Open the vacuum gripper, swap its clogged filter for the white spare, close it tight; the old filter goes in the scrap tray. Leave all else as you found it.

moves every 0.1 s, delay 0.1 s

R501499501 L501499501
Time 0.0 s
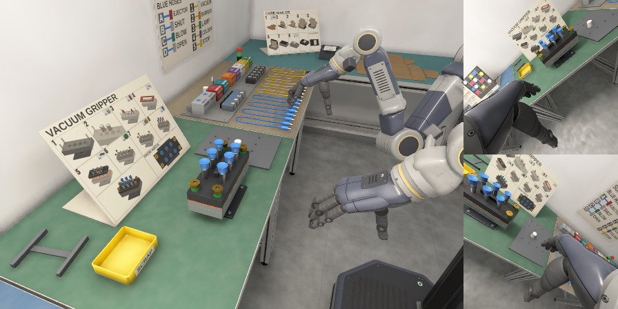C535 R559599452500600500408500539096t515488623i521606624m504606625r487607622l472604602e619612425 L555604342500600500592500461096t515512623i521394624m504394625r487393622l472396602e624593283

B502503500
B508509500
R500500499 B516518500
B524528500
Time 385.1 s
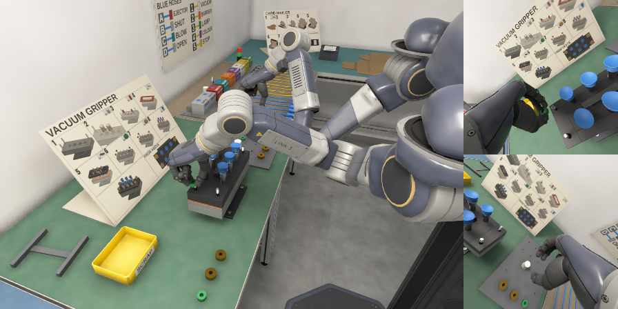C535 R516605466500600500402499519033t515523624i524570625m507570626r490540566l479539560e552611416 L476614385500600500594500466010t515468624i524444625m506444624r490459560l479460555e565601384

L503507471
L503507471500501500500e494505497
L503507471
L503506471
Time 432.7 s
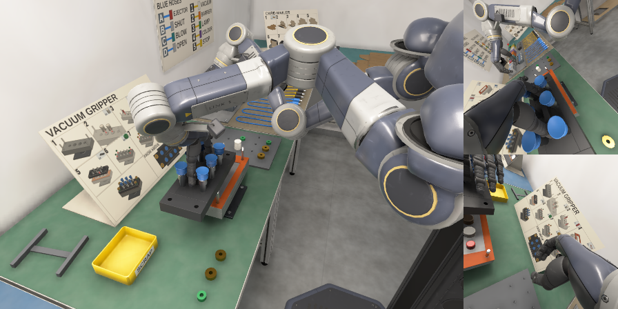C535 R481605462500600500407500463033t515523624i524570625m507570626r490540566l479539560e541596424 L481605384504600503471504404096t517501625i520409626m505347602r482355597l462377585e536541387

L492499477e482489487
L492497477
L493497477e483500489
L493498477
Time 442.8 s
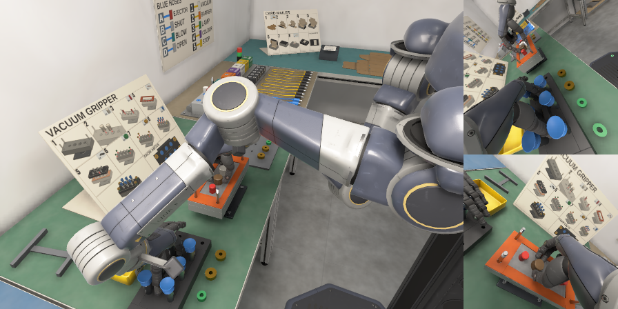C535 R491629405500600501406499534023t515527624i524566625m506564625r490540566l479539560e578624391 L466642344504600502471503404096t517501625i520409626m505347602r482355597l462377585e502556361

Ri500496500
Ri500496500
Rt500508498i499498499m500496499l500500499
Rt501513497i499496498m500493498r500500497l500500497
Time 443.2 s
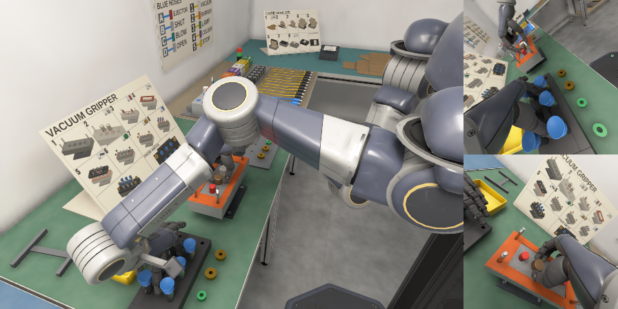C535 R491629405500600501406499534023t515526625i524563626m506565625r490540566l479539560e578624391 L466642344504600502471503404096t517501625i520409626m505347602r482355597l462377585e502556361

Rt501510498i499497499m500495499l501500497
Rt501511498i499495499r500500497
Rt501512497i499494498m500494498r500500497l501501497
R501499500t501513497i499493498m500493497
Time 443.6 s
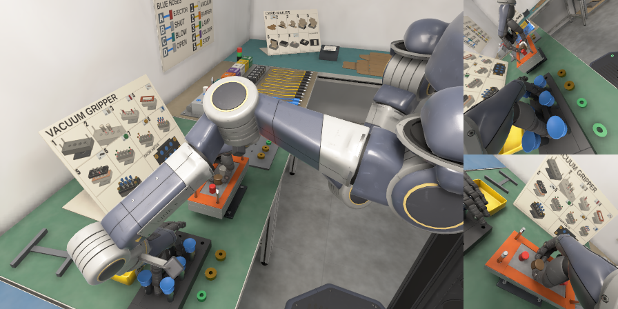C535 R491629405500600501406499534019t515529624i524563625m506564625r490540563l479539557e578624391 L466642344504600502471503404096t517501625i520409626m505347602r482355597l462377585e502556361

R501498500t501514496m500492497r500500497l500500498
R501496500i499493498r500501497l500500498e497496496
R501495501l500500498
R501496500
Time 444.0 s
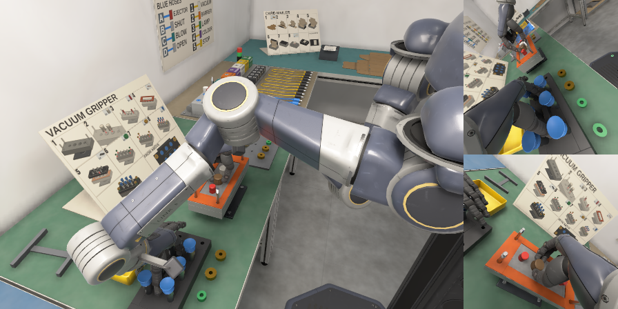C535 R491628405500600501406500534019t515529624i524562625m506563625r490540559l479539554e578624390 L466642344504600502471503404096t517501625i520409626m505347602r482355597l462377585e502556361

R501496500r500501498l500501499
R501496500
R501496501
R501497501r500501499l500501499
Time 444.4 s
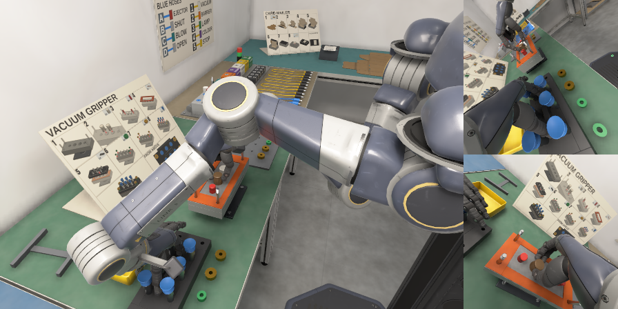C535 R491627405500600501406499534019t515529624i524562625m506563625r490542557l479540552e577623390 L466642344504600502471503404096t517501625i520409626m505347602r482355597l462377585e502556361

R502498500
hold
R501499500
hold
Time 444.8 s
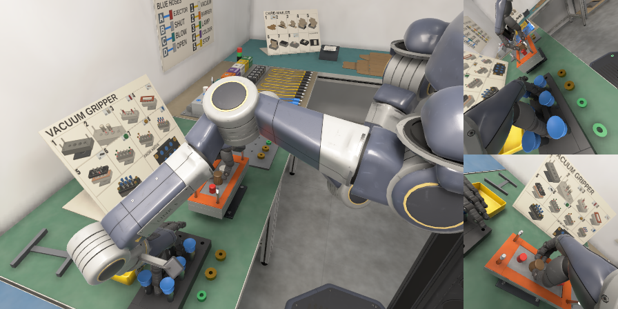C535 R491626405500600501406499534019t515529624i524562625m506563625r490542556l479541551e576623390 L466642344504600502471503404096t517501625i520409626m505347602r482355597l462377585e502556361

hold
hold
R501494501
R502489501
R502487501
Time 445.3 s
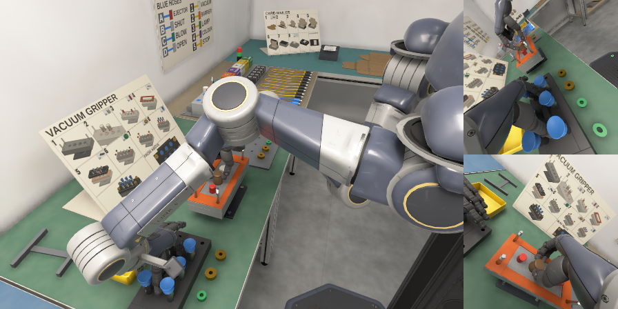C535 R491625405500600501406499534019t515529624i524562625m506563625r490542556l479541551e576622389 L466642344504600502471503404096t517501625i520409626m505347602r482355597l462377585e502556361

R501487500
R498484500500498500500
R497482499499497500500
R496481499499497500500
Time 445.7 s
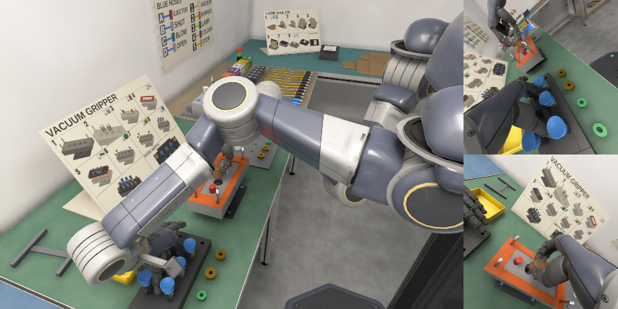C535 R490619405500600501406499533019t515529624i524562625m506563625r490542556l479541551e572619388 L466642344504600502471503404096t517501625i520409626m505347602r482355597l462377585e502556361

R496481499500496500500
R496481499500496500500
R494482498500496500500
R487489492500494500500
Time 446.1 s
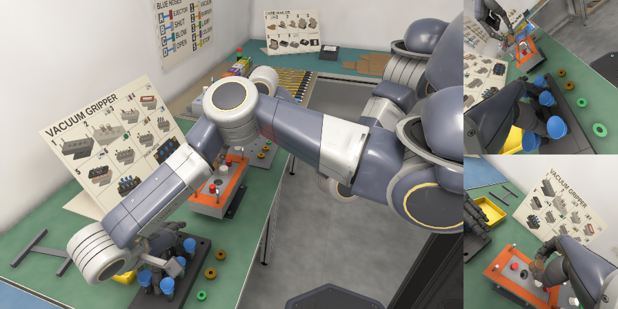C535 R488611405500600500404500528019t515529624i524562625m506563625r490542556l479541551e566614386 L466642344504600502471503404096t517501625i520409626m505347602r482355597l462377585e502556361

R479497486500491500500
R476499483500490500500e489487496
R477499482500489501500t501515496m500492497r499501499
R477499482500489501500t501517495i499492498m500491496
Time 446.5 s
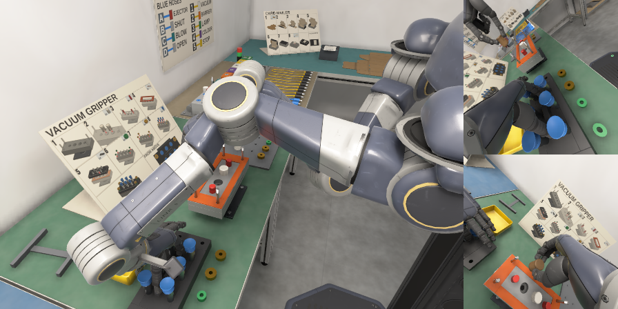C535 R479608399501600500401501516019t515529624i524562625m506563625r490542556l479541551e560609385 L466642344504600502471503404096t517501625i520409626m505347602r482355597l462377585e502556361

R477499484500490501500t501519494m499490495
R477499484500490501500i498491497m499489495
R477499483499489501500t501520494
R477499483499490500500m500490496
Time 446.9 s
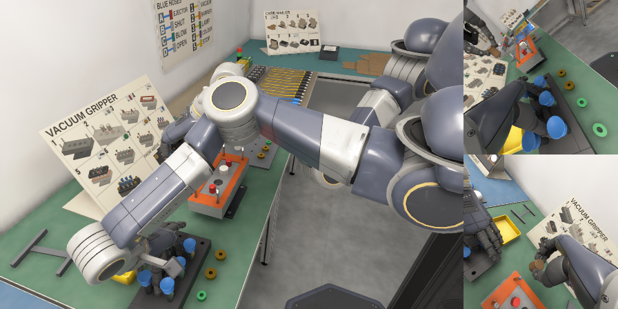C535 R468608391500600501400500499018t515529624i524562625m506563625r490543556l478542551e555603385 L466642344504600502471503404096t517501625i520409626m505347602r482355597l462377585e502556361

R477499483500490500500
R477499483500490501500
R478500482499490502500
R482506482499491502500
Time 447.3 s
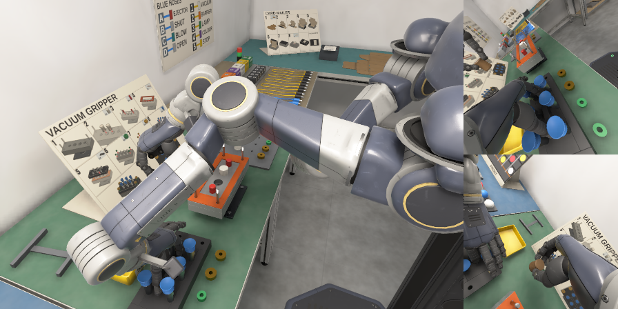C535 R457608383501600501401501483018t515530624i523562625m506563625r490543556l478542551e549595386 L466642344504600502471503404096t517501625i520409626m505347602r482355597l462377585e502556361

R486512481499492502500
R488515481499493502500
R488516481499494503500
R488516481499494503500
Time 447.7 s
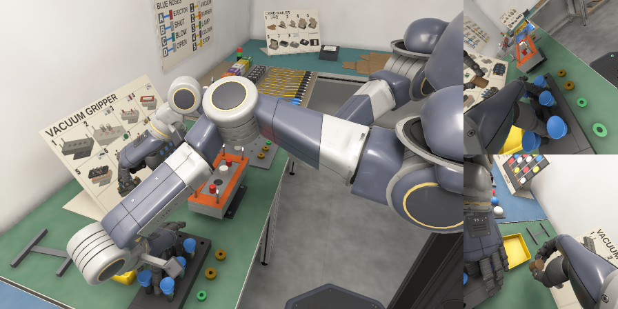C535 R449613375499600500404499470018t515530624i523562625m506563625r490543556l478542551e546591388 L466642344504600502471503404096t517501625i520409626m505347602r482355597l462377585e502556361

R489516480499493502500
R489516480499493502500
R489516482499494502500
R493517489
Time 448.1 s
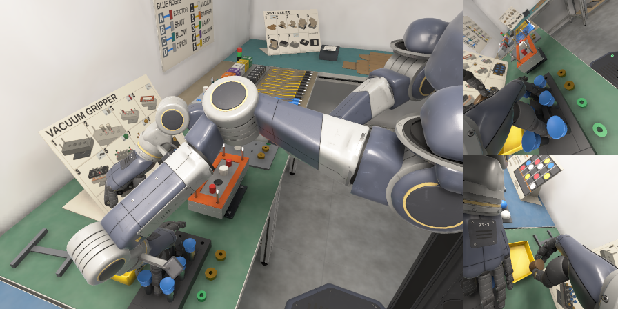C535 R443621365497600498408496461018t515530624i523562625m506563625r490543556l478542551e543587389 L466642344504600502471503404096t517501625i520409626m505347602r482355597l462377585e502556361

R499519496500499501500
R501520499t502517495i499493498m500491497
R501519499t501514496i500495498m500492497
R501519499
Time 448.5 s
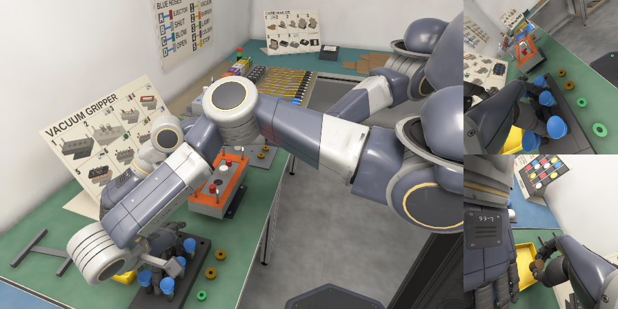C535 R441629362496600498409495458018t515530624i523562625m506563625r490543556l478542551e542586390 L466642344504600502471503404096t517501625i520409626m505347602r482355597l462377585e502556361

R502518499
R502511499i499495499
hold
hold
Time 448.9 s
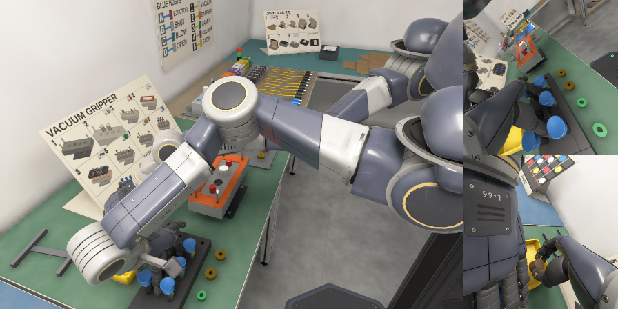C535 R441637361496600498409495458018t515530624i524562625m506563625r490543556l478542551e542587392 L466642344504600502471503404096t517501625i520409626m505347602r482355597l462377585e502556361

hold
hold
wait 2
R502501501
R502504501
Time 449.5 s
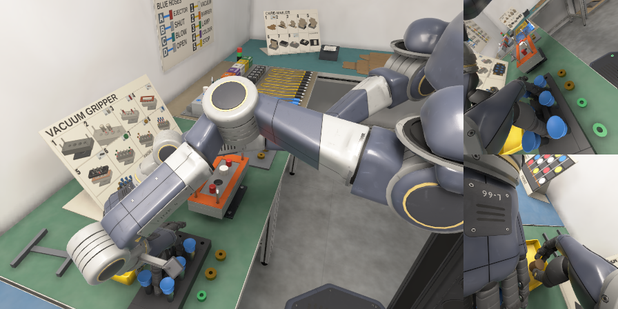C535 R441637361495600498409495458018t515530624i524562625m506563625r490543556l478542551e542587392 L466642344504600502471503404096t517501625i520409626m505347602r482355597l462377585e502556361

R503505501
R503505501
R503505501
R502505501
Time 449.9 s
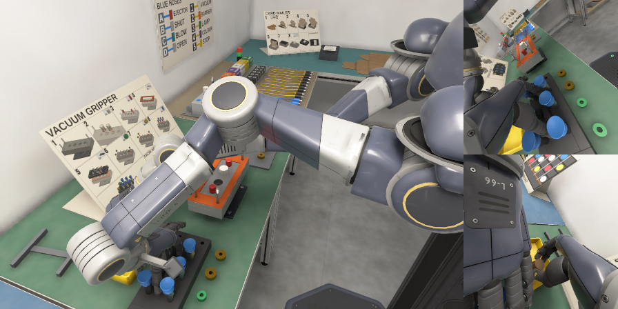C535 R441640361496600498409495458018t515530624i524562625m506563625r490543556l478542551e542588392 L466642344504600502471503404096t517501625i520409626m505347602r482355597l462377585e502556361

R502505501
R502504501
R502505501
R502505501
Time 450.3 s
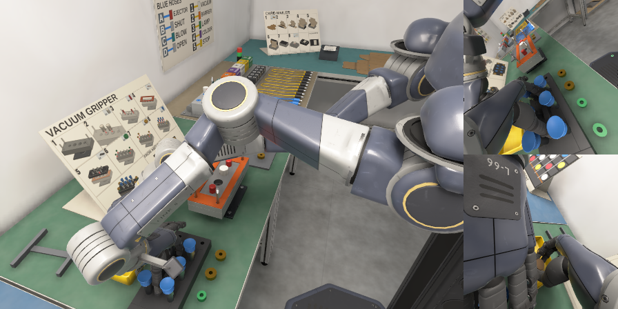C535 R441643361496600498409495458018t515530624i524562625m506563625r490543556l478542551e542588393 L466642344504600502471503404096t517501625i520409626m505347602r482355597l462377585e502556361

hold
hold
Rt502514496
hold
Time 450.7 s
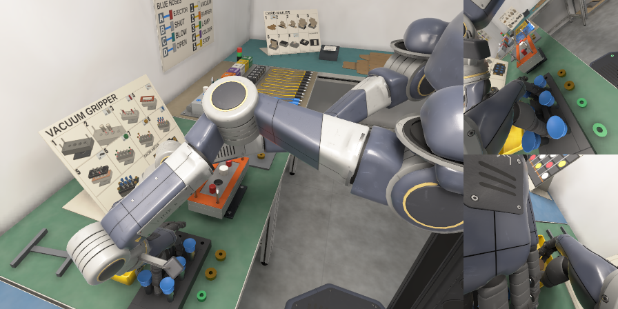C535 R441644362495600498409495458018t515530624i524562625m506563625r490543556l478542551e542588393 L466642344504600502471503404096t517501625i520409626m505347602r482355597l462377585e502556361

hold
hold
hold
R503498501
hold
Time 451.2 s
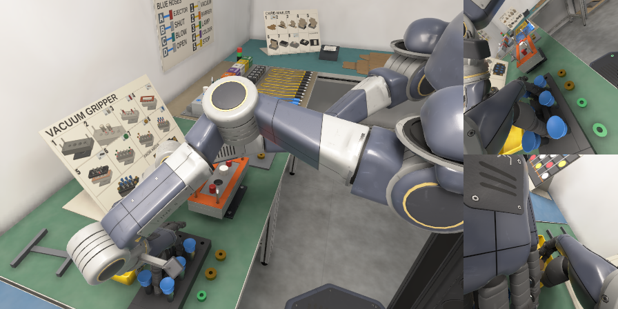C535 R441644362495600498409495458018t516530624i524562625m506563625r490543556l478542551e542588393 L466642344504600502471503404096t517501625i520409626m505347602r482355597l462377585e502556361

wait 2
Rt500507498i499497499m500496498
Rt499500500i500499500m500499500
Rt500499500i500502500m500501500
Rt500498500i500503500m500503500
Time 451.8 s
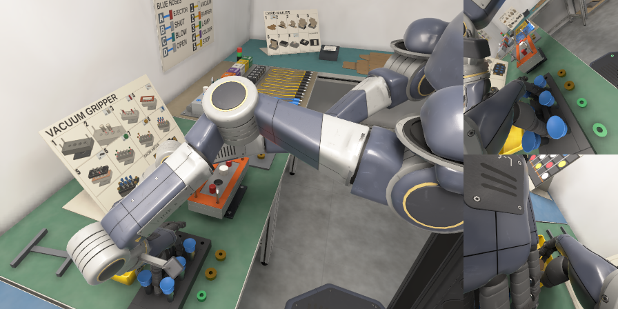C535 R441644362495600498409495458020t515528624i524563625m506563625r490543556l478542551e542588393 L466642344504600502471503404096t517501625i520409626m505347602r482355597l462377585e502556361

Rt500497500i500504500m500504500
Rt500494500i500507500m500507500r500499502l500499502
Rt500496500m500505500r501497503l501497503
Rr500499505l500498505
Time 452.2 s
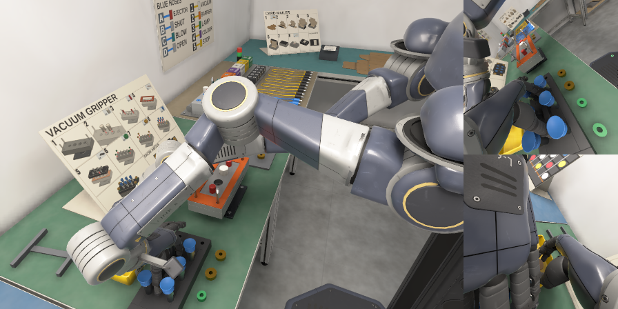C535 R441644362495600498409495458029t515525625i524568625m506568625r490543556l478541551e542588393 L466642344504600502471503404096t517501625i520409626m505347602r482355597l462377585e502556361

Rr500499503l500499503
Ri499500500r500500502l500500502
Rr500500502l501500502
Rr500500502
Rr500500502l500500502
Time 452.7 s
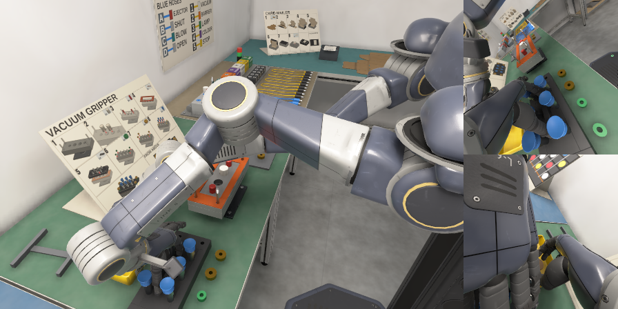C535 R441644362495600498409495458034t515522624i523571625m506571625r490541562l479539557e542588393 L466642344504600502471503404096t517501625i520409626m505347602r482355597l462377585e502556361

Rr500500502l500500502
Rr500500502
R503496501r500500502l500500501
R503489501l500500501
R502484500r500499501
R502482500
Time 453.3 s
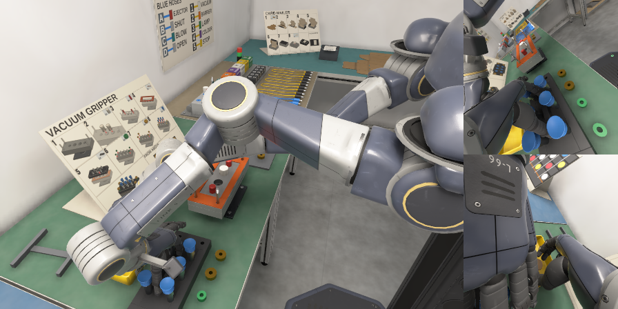C535 R441642362495600498409495458034t515522624i523571625m506571625r490541565l479539559e542589392 L466642344504600502471503404096t517501625i520409626m505347602r482355597l462377585e502556361

R502482500
R503483500
R502487501
R502493501
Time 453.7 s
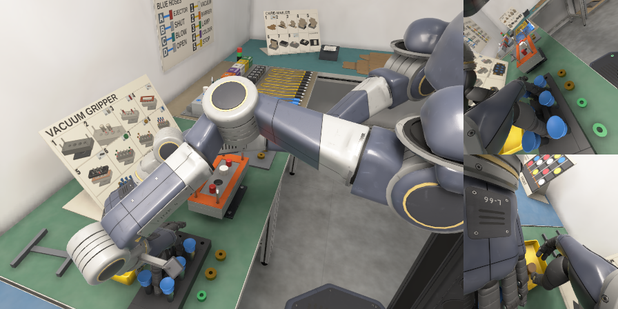C535 R441634361495600498409495458034t515522624i523571625m506571625r490540566l479539560e543588391 L466642344504600502471503404096t517501625i520409626m505347602r482355597l462377585e502556361

R502498501
hold
hold
hold
R503491503e501498497
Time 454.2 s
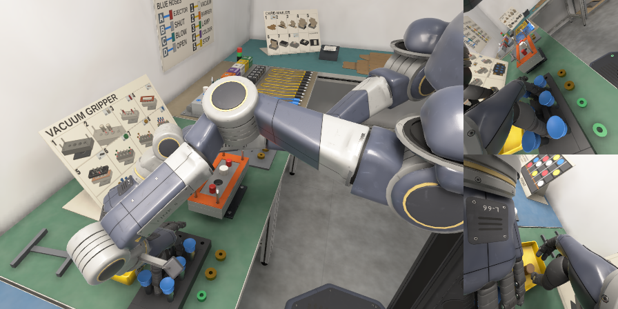C535 R441633361495600498409495458034t515522624i523571625m506571625r490540566l479539560e542587391 L466642344504600502471503404096t517501625i520409626m505347602r482355597l462377585e502556361

R504483505
R504480506
R504480506
R504480506
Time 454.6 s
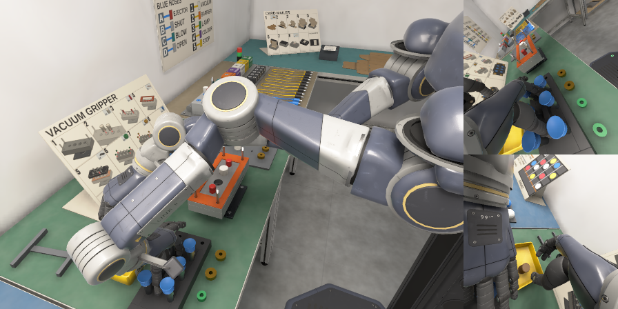C535 R442626363495600498409495458034t515522624i523571625m506571625r490540566l479539560e543588389 L466642344504600502471503404096t517501625i520409626m505347602r482355597l462377585e502556361

R505481507
R509482513500503500500
R513483520500506499500
R514484524501507498500
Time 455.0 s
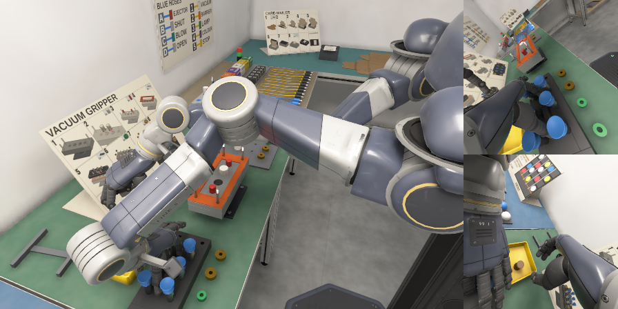C535 R444618368495600498408495461034t515522624i523571625m506571625r490540566l479539560e544588388 L466642344504600502471503404096t517501625i520409626m505347602r482355597l462377585e502556361

R514484524501507498500
R514484523501506498500
R514484523501506498500
R514483524500507498500
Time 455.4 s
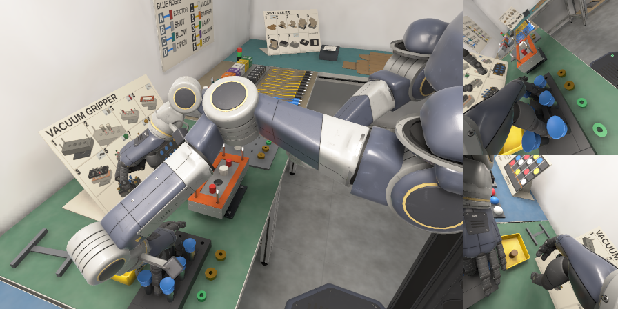C535 R450611378498600500405498470034t515522625i523571625m506571625r490540566l479539560e546592388 L466642344504600502471503404096t517501625i520409626m505347602r482355597l462377585e502556361

R515484525500507498500e500500500
R520491532501507499500
R524498538501507499500
R524500541500508499500
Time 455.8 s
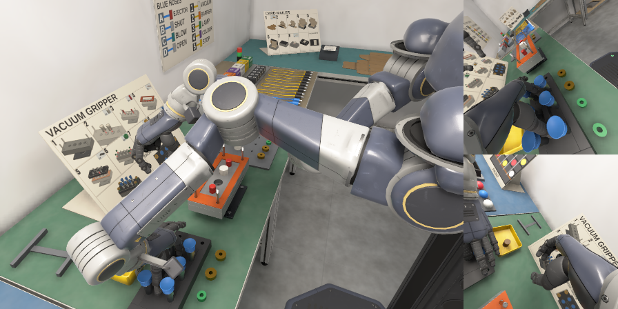C535 R458607391499600500402499481034t515522625i523571625m506571625r490540566l479539560e547595388 L466642344504600502471503404096t517501625i520409626m505347602r482355597l462377585e502556361

R523500541500508500500
R524500541500507500500
R524500541500507499500e503508508
R523500541500508499500
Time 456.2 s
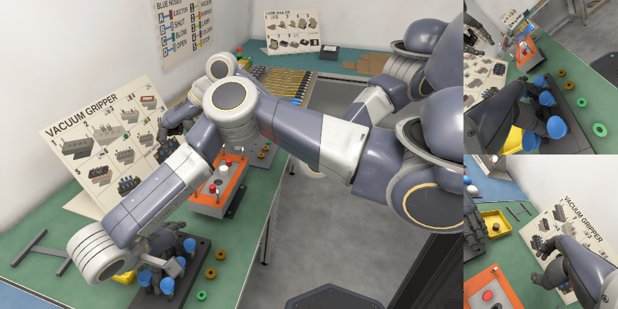C535 R468607409499600500400499493034t515522624i523571625m506571625r490540566l479539560e550602393 L466642344504600502471503404096t517501625i520409626m505347602r482355597l462377585e502556361

R523500542500508500500
R524501542501508500500
R524501541501508499500
R524500541500507499500
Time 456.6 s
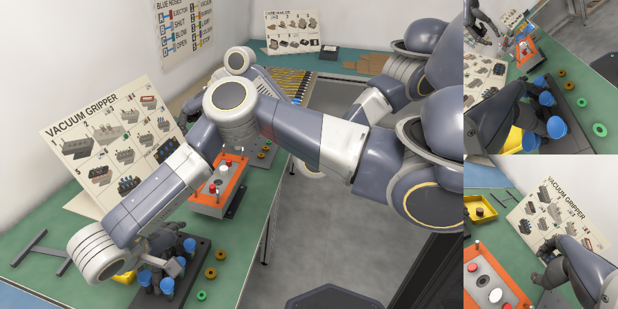C535 R478607428499600501400499505034t515522625i523571625m506571625r490540566l479539560e552606397 L466642344504600502471503404096t517501625i520409626m505347602r482355597l462377585e502556361

R524500541500507500500e498503512
R524500540500508500500
R524501538500508500500
R522507534500506500500
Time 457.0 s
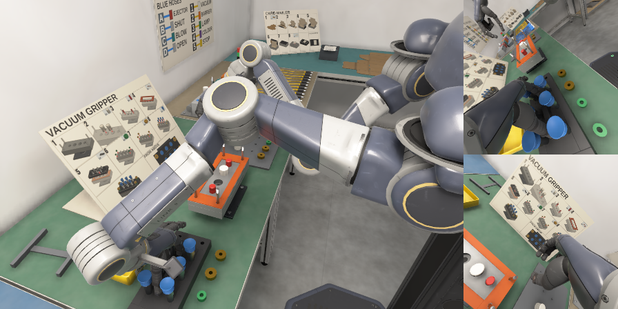C535 R488607446499600500401499517034t515522625i523571625m506571625r490540566l479539560e551608403 L466642344504600502471503404096t517501625i520409626m505347602r482355597l462377585e502556361

R519514528500505499500
R517516525500505499500
R517516525500504500500
R517517526500504500500
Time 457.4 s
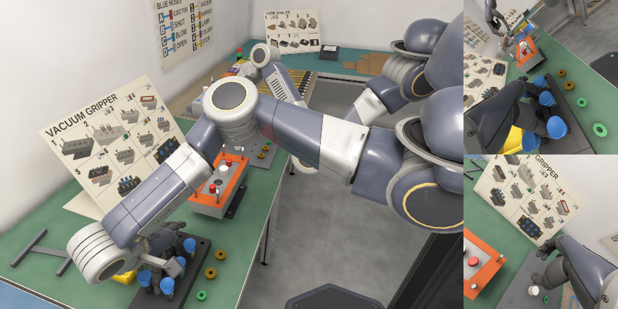C535 R496613458500600500403500525034t515522624i523571625m506571625r490540566l479539560e554612408 L466642344504600502471503404096t517501625i520409626m505347602r482355597l462377585e502556361

R517517526501505500500e507507506
R517516525500505500500
R515515523500504500500
R511515516
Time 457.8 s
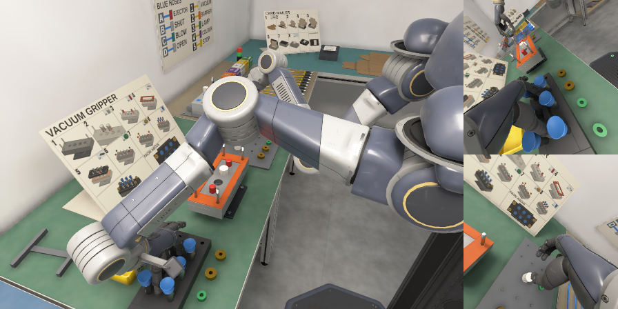C535 R503621470500600500405500531034t515522625i523571625m506571625r490540566l479539560e557615411 L466642344504600502471503404096t517501625i520409626m505347602r482355597l462377585e502556361

R505515508500501501500
R503515504
R503514503501501500500
R503514503
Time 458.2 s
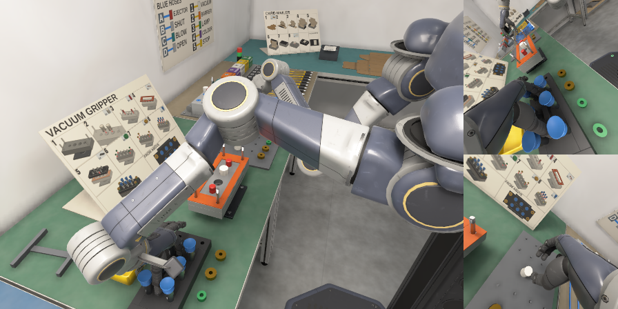C535 R505628474500600500406500533034t515522624i523571625m506571625r490540566l479539560e560619413 L466642344504600502471503404096t517501625i520409626m505347602r482355597l462377585e502556361

R502513503
R502508502
hold
R501500500
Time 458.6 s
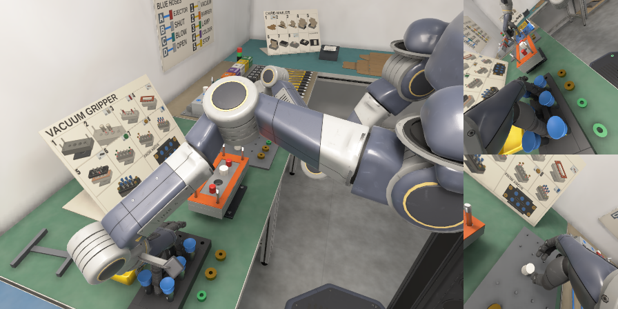C535 R505633475500600501406500534034t515522625i523571625m506571625r490540566l479539560e563621412 L466642344504600502471503404096t517501625i520409626m505347602r482355597l462377585e502556361

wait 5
R500499499
R500500499
hold
hold
hold
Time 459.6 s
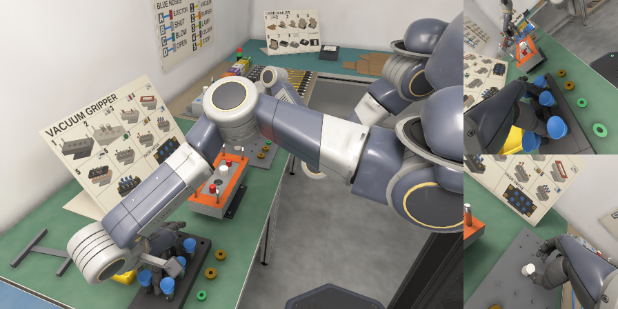C535 R505633475500600501406500534034t515522625i523571625m506571625r490540566l479539560e564621412 L466642344504600502471503404096t517501625i520409626m505347602r482355597l462377585e502556361

R502505499
R502511499
R502513499
R502513500
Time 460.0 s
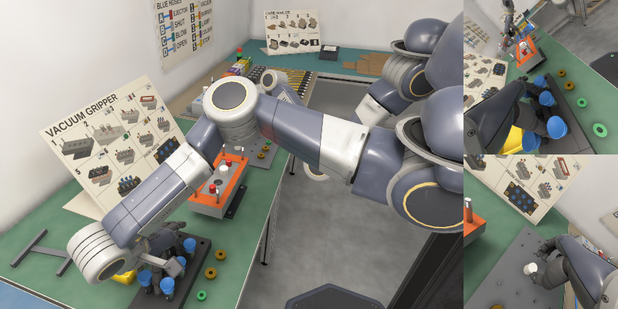C535 R505636474500600501406500534034t515522625i523571625m506571625r490540566l479539560e565622412 L466642344504600502471503404096t517501625i520409626m505347602r482355597l462377585e502556361

R502512500
R501510500
R501509500e502500497
R501508499
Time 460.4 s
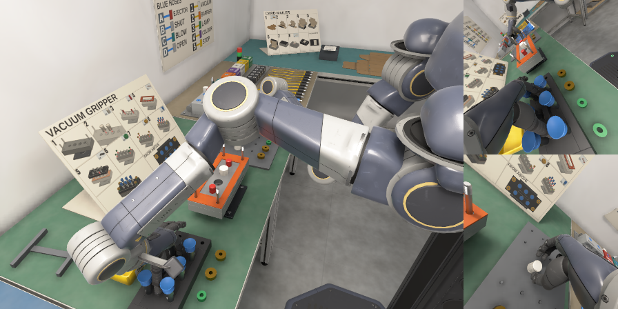C535 R505642474500600501406500534034t515522625i523571625m506571625r490540566l479539560e569624411 L466642344504600502471503404096t517501625i520409626m505347602r482355597l462377585e502556361

hold
R501501500
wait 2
Rt500505500i500496500m500496500
Ri500495500m500495500
